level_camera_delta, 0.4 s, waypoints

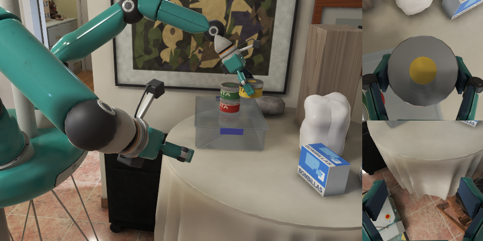R -22 313 625, 43 51 74, 84 7 -54, 96. L 249 342 1131, 59 79 -20, -32 0 -95, 77. Camera 573, 1 38 93, 100 -2 0

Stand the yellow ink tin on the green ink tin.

R500500500500500500500 L472476595500491500491
